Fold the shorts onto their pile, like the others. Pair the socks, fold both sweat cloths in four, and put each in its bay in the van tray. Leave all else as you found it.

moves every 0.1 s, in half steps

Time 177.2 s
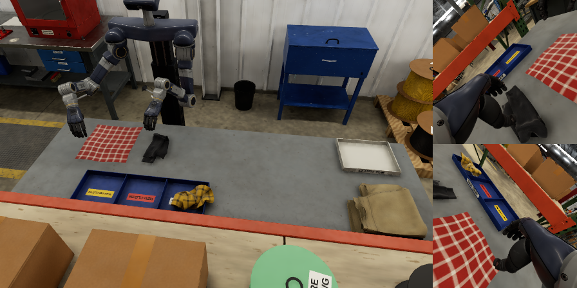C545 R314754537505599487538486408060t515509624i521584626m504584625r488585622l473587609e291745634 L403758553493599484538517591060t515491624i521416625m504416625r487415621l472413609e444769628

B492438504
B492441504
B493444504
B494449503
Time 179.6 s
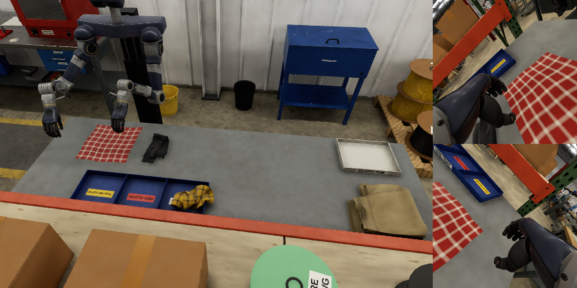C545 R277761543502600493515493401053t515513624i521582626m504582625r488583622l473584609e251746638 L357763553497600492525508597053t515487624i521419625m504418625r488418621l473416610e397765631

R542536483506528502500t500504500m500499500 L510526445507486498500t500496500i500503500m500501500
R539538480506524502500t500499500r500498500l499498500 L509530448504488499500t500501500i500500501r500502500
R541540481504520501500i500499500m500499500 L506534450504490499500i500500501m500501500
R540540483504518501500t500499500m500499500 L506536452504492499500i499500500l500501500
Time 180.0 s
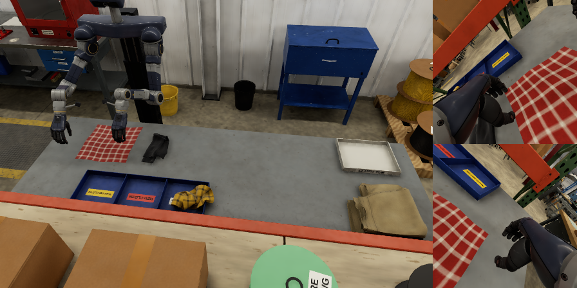C545 R286770539500600498496498400051t515515624i521580626m504580625r488581622l472582609e258747633 L359770540499600498516502599050t515485625i521420626m504419625r488419621l473418610e395762625

R537542486504514501500 L507538456502494499500i500501499
R535542487502508501500e521500485 L506540458501496498500m500501500
R533544487500504500500e518502489 L505542460500498500500
R531544488e519504491 L506542464
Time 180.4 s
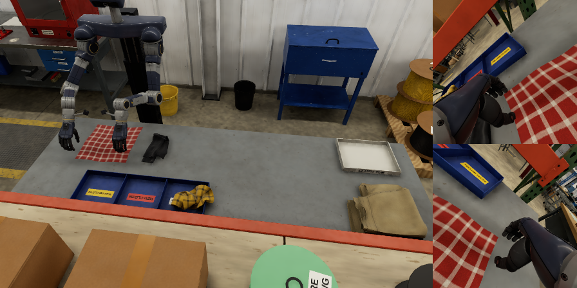C545 R294780535500600500488500401051t515514624i521580626m504580625r488580622l472582609e263748629 L360780530500600500512500599050t515486624i521421625m504420625r488420621l473418610e395759621

R528544491 L505542468
R521540492 L503542476
R516532496 L501532484
R510520501 L501518490
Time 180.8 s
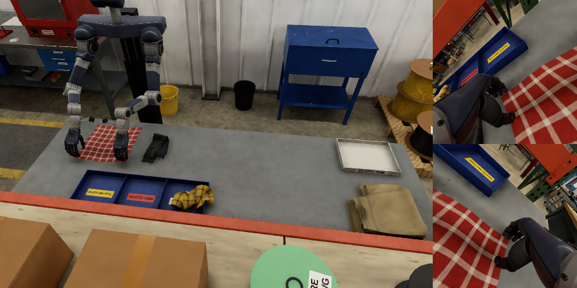C545 R299789533500600500488500401051t515514624i521580626m504580625r488580622l472582609e267749629 L361789524500600500512500599050t515486624i521421625m504421625r488420621l473418610e395758620

R503508503 L501508496
hold
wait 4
R499498502
hold
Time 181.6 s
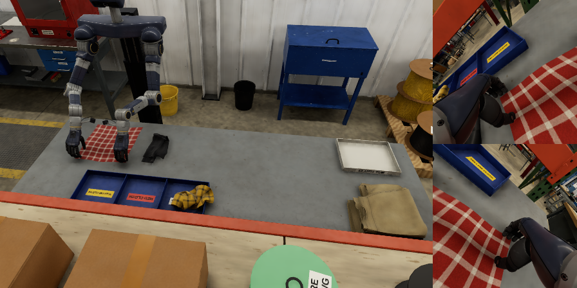C545 R299790533500600500488500401051t515514624i521580626m504580625r488580622l472582609e267750629 L361790523500600500512501599050t515486624i521421625m504421625r488420621l473418610e395758619

hold
R499500502 L501500504
R499506502 L500506508
R499510502498502501500 L502508509
R501510502 L501510504
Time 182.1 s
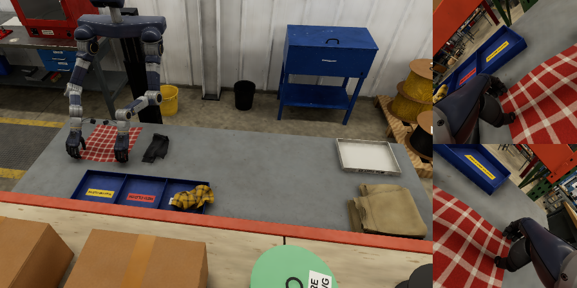C545 R299791533499600499487499401051t515514624i521580626m504580625r488580622l472582609e267750629 L361791524500600499512501599050t515486625i521421625m504421625r488420621l473418610e395759621

R501508502500500500500 L501510502
R501510502 L501510502
hold
L501512502
Rt501504500i500497500m500499500r500494500l500494500 Lt500495500i500502500m500501500r500506500l500506500
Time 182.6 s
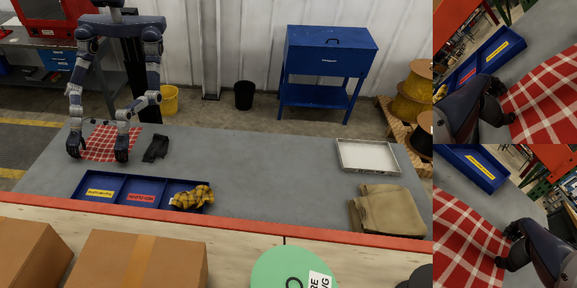C545 R299791533500600499488499401050t514514624i521580626m504580625r488580622l472582609e267750629 L361791524500600499512501599050t515486624i521421625m504421625r488420621l473418610e395759620

R500510506t501515498i500492499m500496499 L502510507t501485498i500507499m500504499
R502508509t503528494i500485497m500492498 L502510509t502471494i500514498m500508498
R501508511t504540486i500478495m500488497r500496500l500497500 L502510509t504460486i499521495m500512497r500504500l500503500
R501508511t504533487i500480495m500488498r500495500l500495500 L504508509t504467486i499520495m500512497r500506500l500505500
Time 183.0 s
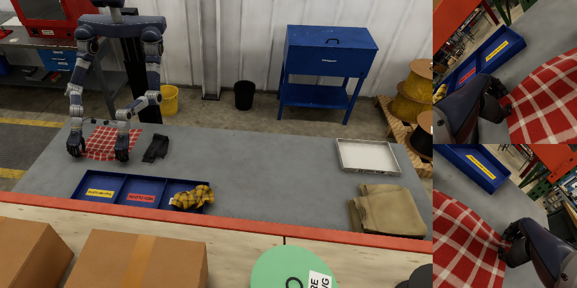C545 R300792534500600499488499401013t517541619i521565623m504571623r488574622l472576609e267751630 L361792525500600499512501599012t517459619i521435623m504429623r488426621l472425610e395759621

R501506511t501515494i500488497m500491499r500493500l500493500 L503506511t502484494i500513497m500509499r500508500l500507500
R501504511t500504500i500491498m500494500r500492500l500492500 L503504511t500499502i500506500m500504501r500508500l500508500
R501506511t499499502i500493499m500496500r500493500l500493500 L503506511t499505504i500504501m500501502r500507500l500507500
R501508511t499498502m500496500r500494500l500494500 L503510511t499504503i500505500m500502501r500506500l500506500
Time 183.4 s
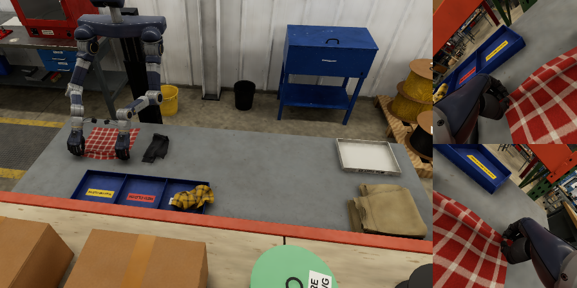C545 R300792535500600498488498401000t518548617i521562623m504564623r488565622l472567609e267752632 L361792526499600498513502599000t517453618i521439623m504437623r488436621l472434610e395760623

R501508511t499497503i499494500r500496500 L503510511t499505503r500505500l500505500
R501510511t500505499i499491498m500495500r500497500l501497500 L503510511t500498500i500505499m500504500r500504500
R499510510i499491497r500497500 L503512511l500503500
R499510512t502516493i500486495m500493498r500497500l500497500 L503510511t501488495i500509498m500505500r500502500
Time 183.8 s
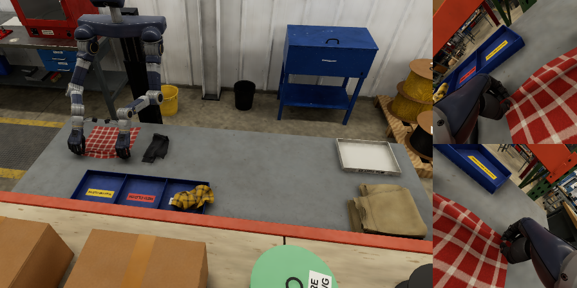C545 R300792537500600498488498401000t517546619i520560624m504562624r488560622l473562609e267753633 L361792528499600498513502599001t517457620i521442623m504440623r488441622l472439610e395761624

R500510513t501515493m500493498 L503512511t502484493i499511497m500505499
R501510511t503521488i499482493m500490497 L503512511t503475486i499516493m501508497r500502500l500502500
R501510511t503523486i499480492m501490496r500498500l500498500 L505512512t503473485i499518493m501509497r500503500l500503500
R499510512t503524486i499479492m501490496 L505512512t504472484i499520492
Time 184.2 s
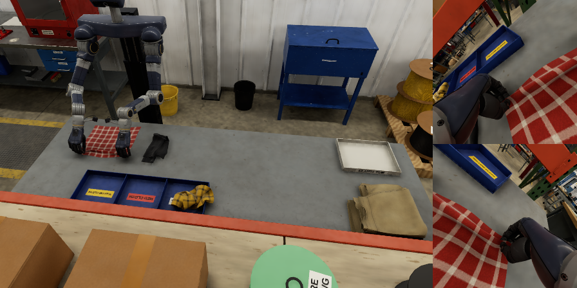C545 R300792538500600498488498401000t517548619i520560624m504560624r488558622l472560609e267754634 L361792529499600498513502599000t517456620i521441624m504443623r488443622l472441610e396762625

R499510512m501490496r500498500l500498500 L505512512m500508497
Rt502524486i498478491m500490496r500498500l500498500 L504512509t504471483i500522491m500509496r500502500l501502500
R500512506m500490496r500498500 Li503523491
Rt502524485i499477490l500498500 L505512506i504523491r500502500
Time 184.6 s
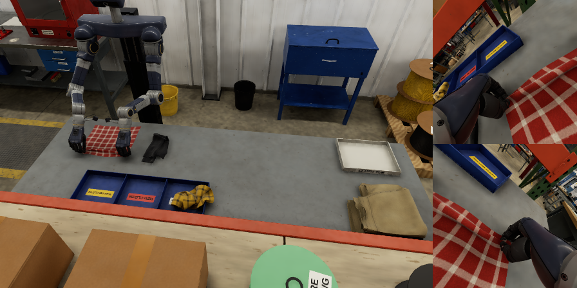C545 R301792539500600498488498401000t518549619i520561625m504558624r488555622l472557609e267754635 L361792530499600498513502599000t517455621i519440625m504445623r488446622l473444610e396762626

Rt503525485m501490496r500498500 Lt503471482i500524490m501508496l500502500
Lt501470482m501508497r500502500
hold
Rt504525485i504476491
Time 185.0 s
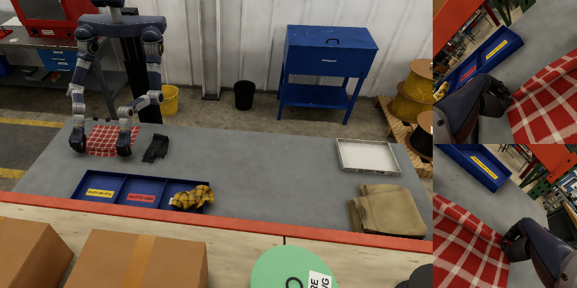C545 R301792539500600498488498401000t516549619i516561625m504557624r488554622l472556609e267754635 L362792531499600498512502599000t521454621i525441625m505448623r488448622l473446610e396762626

Li494524490r500501500l500501500
hold
Rt505526484i504475490m501490495r500499500l500499500
R495508503 L503510505t500469481i495525489m500506497r500501500
R496502505 L503504505l500501500
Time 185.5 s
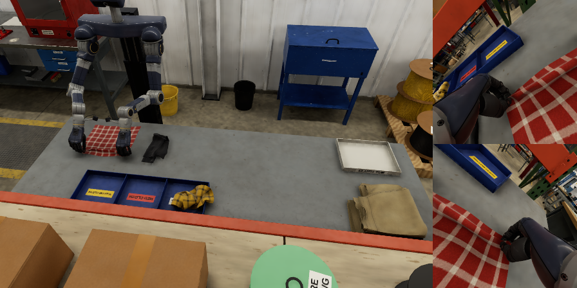C545 R300791539500600498488498401000t519548620i520560626m504555624r488553622l472555609e267754635 L361791531499600498513502599000t520454621i523440626m505449623r488449622l472447610e396762626

R500492506t502527484m500491496l500499500 L505494506i496526489m500506497
R500480506r500499500 L506482508i499527488
R502470509l500499500 L505470510m500507497
R502468513498500501500t501527483i497473488r500498500l500498500 L502466513498498499500r500501500
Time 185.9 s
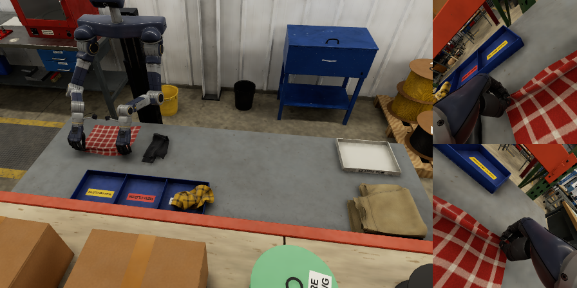C545 R300788540500600499488499401000t520549620i522561626m504550622r488552622l472554609e266754635 L362788532500600499512501599000t519453621i521440626m505449623r488449622l472448610e396763626

R502470515496500501500m501495498 L501468517496498499500t502469481
R501472519494500500500t501527483 L501474519494500500500l500501500
R503474520491500502500m501495498 L501476519492500500500i499528488m501507496
R504476522493500502500 L502476521492500500500
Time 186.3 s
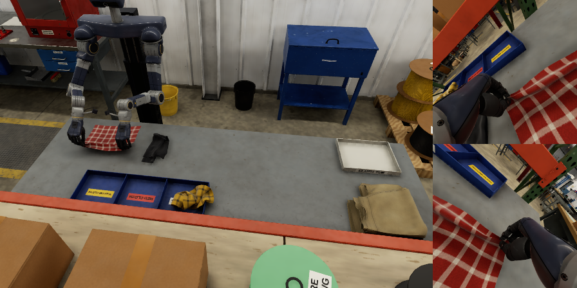C545 R301782544499600494488494401000t520549620i523561626m504550622r488551622l472553609e266756638 L362782535500600495512505599000t519453621i521440626m504449623r488450622l472448610e396764629

R503478524493500502500i497472488 L503478524494500500500
R503480526491500502500t501528482 L503480524494500500500t502469480m500508496
R503484526492500500500 L503484524491500502500
R505488526494500500500m500494497l500499500e498510522 L505486524491500502500
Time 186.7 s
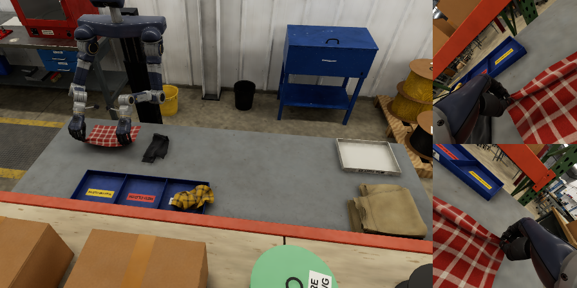C545 R301777549498599488488488401000t519549620i521561626m504550622r488551622l472553609e266759643 L363778540499599488512512599000t519453621i520440627m505449623r488450622l472448610e397766634

R504490522493500502500r500499500e497508518 L504488522494500500500t502468480r500501500
R504492516i498471487m501494497 L503492518496500501500
R501494511498500499500 L503496511
hold
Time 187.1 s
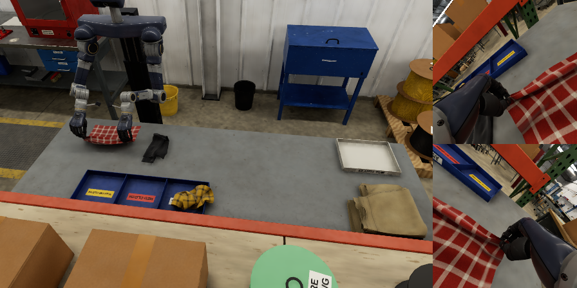C545 R302776552498599484488484402000t519549620i522561627m504550623r488550622l472552609e266760646 L363776544499599485512515598000t519453622i520440627m504449624r488451622l472449610e398768638

R501500502 Li499529487
L499500502
Ll500501500
Rt501529482
hold
L499500502498500499500
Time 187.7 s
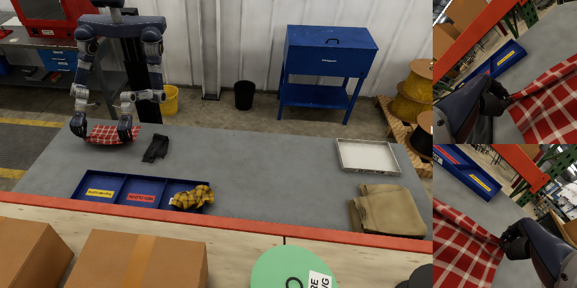C545 R302776552498599485488484402000t520549621i522561627m505550623r488550622l472552609e266760646 L363776544499599485512515598000t519453622i521440627m504449624r488451622l472449610e398768638

hold
hold
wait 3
Re515508504
Re527516508
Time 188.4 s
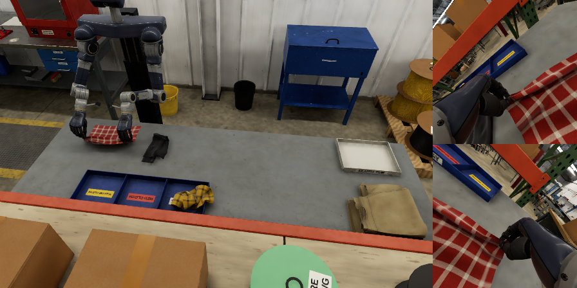C545 R302776552498599485488484402000t520550621i522561627m505550623r488550622l472552609e267761647 L363776543499599484512516598000t519453622i521440627m504449624r488451622l472449610e398768638

R501498502498500501500e527514508 L501498504
R502496509496500501500e517512513 L503494511498500501500
R501492517494498500500 L505492520496500501500
R503492526492498500500 L504492530493498502500
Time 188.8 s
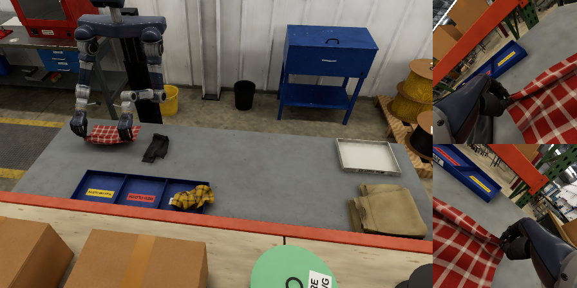C545 R302775554498598482489482402000t520550621i522561627m505550623r488550622l472552609e271764650 L364775545499598483512517598000t519453622i521440627m504449624r488451622l472449610e398769640

R503492532491498502500 L501492540491498502500
R503494534491498502500 L503494540489500501500
R503496532489500501500 L503494538489500501500
R501498532489500501500 L504496537491498502500
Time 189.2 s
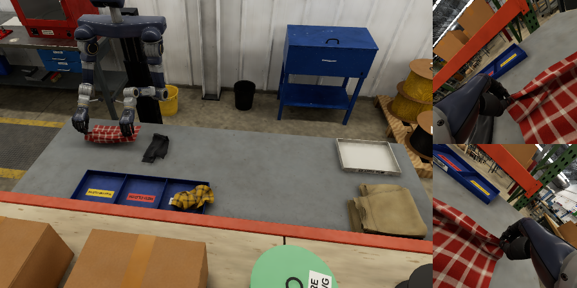C545 R302774560497597475490474404000t520550621i522561627m505550623r488550622l472552609e276769661 L364774554497597475511525596000t519453622i521440627m504449623r488451622l472449610e399771651

R501498534489498501500 L503498538491498502500
R502500536491498502500 L503500538489500501500
R504502537491500502500 L501502540489500501500
R504504537489500501500 L503506540489500501500
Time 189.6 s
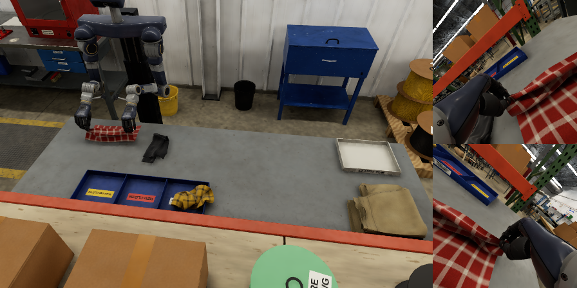C545 R303774567497594467491467406000t520550621i522561627m505550623r488550622l472552609e288772675 L364774562497595468509532594000t519453622i521440627m504450623r488451622l472449610e401772663

R504508537489498501500 L503510538489500501500
R503512538489498501500 L503512538491498502500
R503516538489500501500 L503514538492498500500
R502518536491500502500 L504518537492500500500
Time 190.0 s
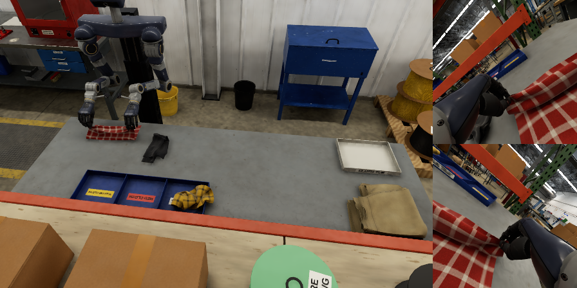C545 R304776575496591460492459409000t520550621i522561627m505550623r488550622l472552609e310769692 L365776570496592461509539592000t519453622i521440627m504450623r488451622l472449610e403771678

R500520535493500502500 L503522534491500502500
R501522532494500500500e522476552 L501524532494500500500
R502522530494500500500e501482546 L502524530494500500500
R500524527496500501500e494484542 L503526526
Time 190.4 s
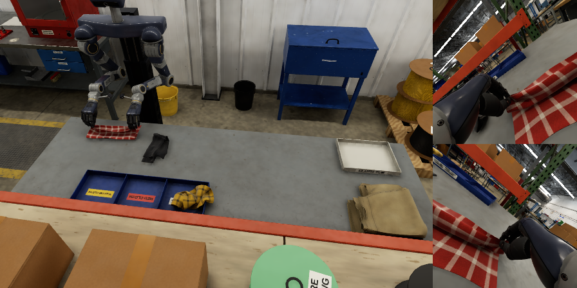C545 R304781582496589455492455411000t520550621i522561627m505550623r488550622l472552609e316763704 L366781576496590456509544589000t519453622i521440627m504450623r488451622l472449610e405767690

R502528523e500484535 L502528523496500501500
R501528519498500499500 L503528520
R501526517 L501524517498500499500
R500520513498500499500 L501518511
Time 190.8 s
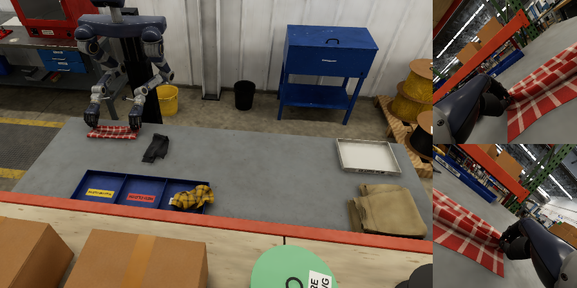C545 R304787586496588453492453412000t520550621i522561627m505550623r488550622l472552609e316760710 L366787581496589454508546588000t519453622i521440627m504450623r488451622l472449610e405763697

R500512506 L500514506
R499506504
L499502502
hold
hold
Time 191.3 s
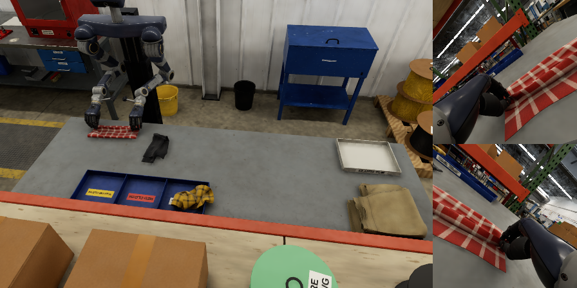C545 R304789587496588453492453412000t520550621i522562627m505550623r488550622l472552609e316759711 L366789581496589454508546588000t519453622i521440627m504450623r488451622l472449610e405763699

hold
R500500500
hold
R500496500 L501494498
R501488498502502501500 L501486496502500501500
R502478492504502501500 L500476492504500499500
R500472485506500500500e484518475 L500468485504500499500
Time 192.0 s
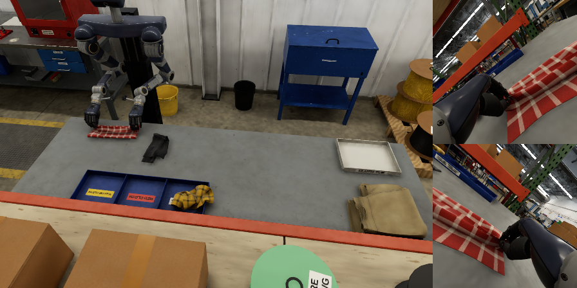C545 R304786586495589454492454412000t520550621i522562627m505550623r488550622l472552609e317760709 L366786580496589455508545589000t519453622i521440627m504450623r488451622l472449610e405764696

R499472483507500498500e470526468 L499470483506500500500
R497478480507500498500 L497478480506500500500
R497486476506500500500 L498486477506500500500
R496492470506500500500 L498492470506500500500
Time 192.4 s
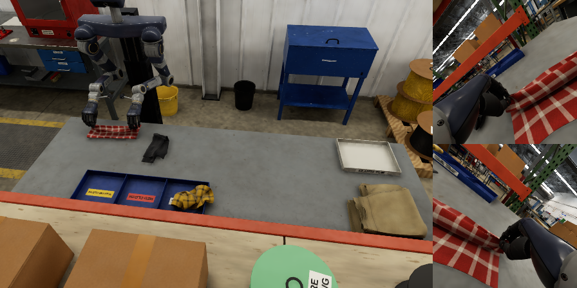C545 R304782582496591459491459409000t520550621i522561627m505550623r488550622l472552609e311765701 L366782576496591460509541591000t519453622i521440627m504450623r488451622l472449610e404768687

R498498470506500500500 L499496468504500499500
R499500475 L498498472504500499500
R499504483502500501500 L498502485
R499510496500500500500 L501512498
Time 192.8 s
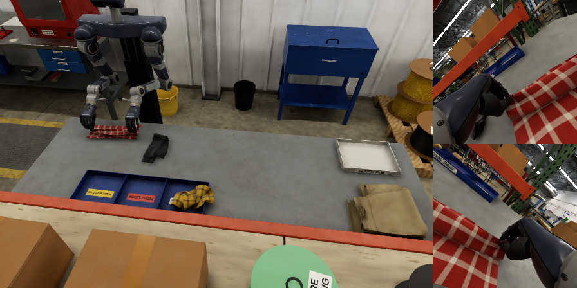C545 R304782576496593462491462408000t520550621i522561627m505550623r488550622l472552609e306769693 L365781570496593463509537592000t519453622i521440627m504450624r488451622l472449610e403770679

R501518504 L502520509496500501500
R502524509496500501500 L502524515
R500524513496500501500 L501524517496500499500
R500520513496500501500 L500520515496500501500
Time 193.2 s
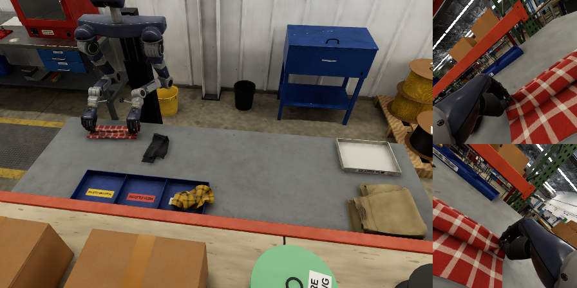C545 R304787577496592461491461409000t520550621i522561627m505550623r488550622l472552609e309768697 L366787572496592461509539591000t519453622i521440627m504450624r488451622l472449610e404769685

R502514509 L499514512
L500506506
hold
hold
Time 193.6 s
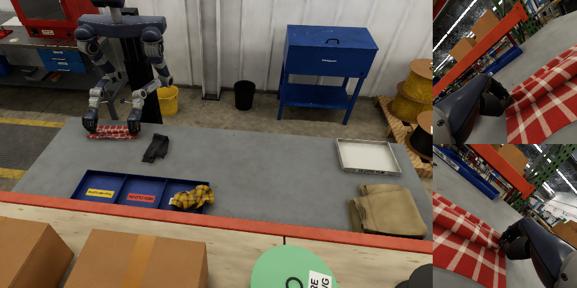C545 R304789578496591460492460409000t520550621i522561627m505550623r488550622l472552609e310767699 L366789573496591460509541591000t519453622i521440627m504450623r488451622l472449610e404768687

R499498502502500499500t501526484i497472488m500495497 L499498504502500499500t501471482i499527488m500507496r500499500l500499500
R499498504506500500500t498512493i498481493m500500499r499504500l500504501 L499498504507500498500t499484492i499518493m500501499r500496500l500496500
R501496504509500498500t496489502i499496498m500510502r500508500l500510501 L501498504511500499500t496508501i500502498m500490501r500486501l500488500
R501496504513500498500t495485504i499497499m500509503r500508500l500508500 L501498504513500498500t496511503i501502499m500492502r500492500l500490500
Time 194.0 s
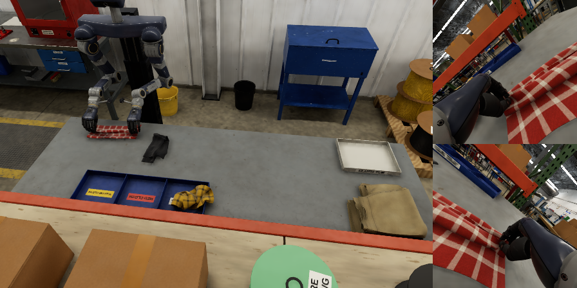C545 R304789579497594465491465407000t519546621i522560626m504554623r487555622l472558610e309767697 L366789574497594466509535593000t518456622i520441626m504445624r487443622l472442610e404769685

R501496504515500498500t495476504i499506499m500517503r500511500l499512500 L501496502513500498500t495521503i501493499m500484502r500492499l500489500
R499496502513500498500t497481502m500512501r500509499l500509500 L499494502515500498500t497519502r500492499l501493500
R500494500513500498500t499491501m500507500r500508500 L500494500515500498500t499510500i500493500m500493500r500492500l500493500
R500494500515500498500t500499500i500502500m500501500 L500494500513500500500t501502500i500498500m500499500
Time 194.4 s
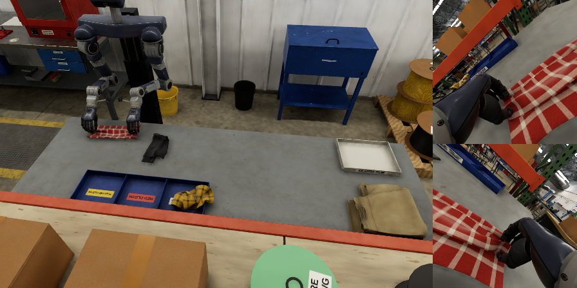C545 R304788579498597476491476403027t514525625i521566626m504568625r488566622l472568610e304770691 L366788574498597476510524597027t514475624i521433625m504432625r488434621l472432610e403771679

R498492499515500500500 L500492500515500500500t501498500m500501500
R500492500513500500500 L499490498515500498500
R501492498513500500500 L499492498513500498500
R501492498511500499500 L500492500511500499500
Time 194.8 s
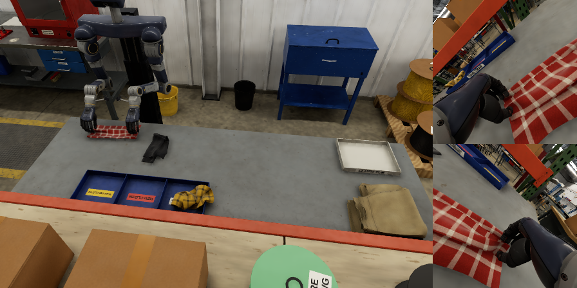C545 R304787579498599486490486402025t515527624i521566626m504567625r488567622l472568610e297772683 L365787574499599486510514599024t515473624i521433625m504433625r488433621l472431610e402772671

R500492500509500498500 L500492500508500500500
R500492500506500500500 L500494500504500499500
hold
hold
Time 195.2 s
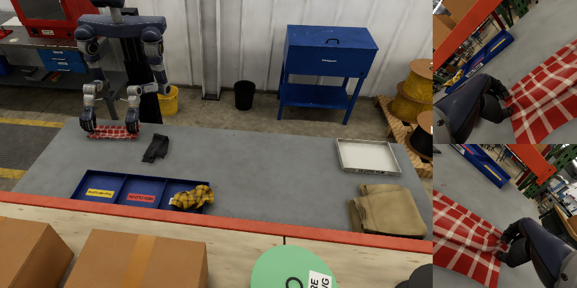C545 R304786578498599489490489401025t515527624i521566626m504567625r488567622l472568610e293772678 L365786574499599489510511599024t515473624i521433625m504433625r488433621l472431610e401772667

hold
R500498506502500499500t500493500i500508500m500508500r500508500l500509500 L501498504504500501500t500508500i500492500m500492500r500492500l500492500
R502498509507500498500t500497500i500504500m500503500r500504500l500504500 L500498506508500500500t500504500i500496500m500496500r500496500l500496500
R501498511509500498500t500489500i500510500m500510500r500511500l500511499 L498496506509500498500t500511500i500489500m500489500r500489500l500489499
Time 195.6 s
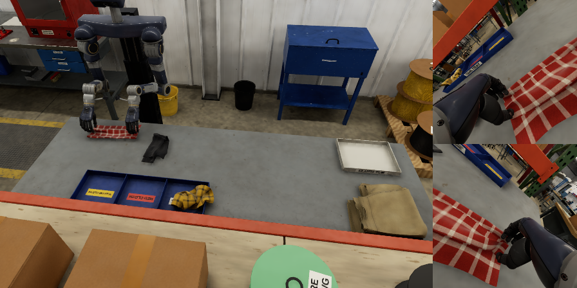C545 R304785580499600493490493401034t515523625i521571626m504571625r488572622l472574610e292772677 L366786575499600493510507599034t515478624i521428626m504428626r487428622l472426610e401772666

R500498513509498498500t500497500i500502500m500502500r500502500l500502499 L498496508509500498500t500503500i500498500m500498500r500498500l500498499
R500498508506498500500t500490500i500509500m500510500r500509500l500510500 L498498506506500500500t500510500i500491500m500491500r500490500l501491500
R499502504504500499500t500485500i500515500m500515500r500515500l500514499 L499500504504500501500t500515500i500485500m500485500r500485500l501489500
R501504502504500499500t500484500i500516500m500516500r500515500l500515498 L501504502504500501500t500516500i500484500m500484500r500484500l501488499
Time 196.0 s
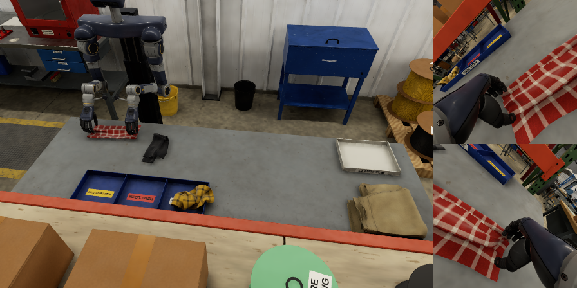C545 R304786581500600497491497400061t514509625i521585626m504585626r487586622l472588609e291772675 L365786576499600498510502600062t515491625i521414626m504414626r487414622l473413609e401772663

R501506502r500510499 L502508501
R499510502502500501500 L502510501502500499500l500495499
R499514502 L501512502l500498499
R499514502r500501500 L501514502l500498499
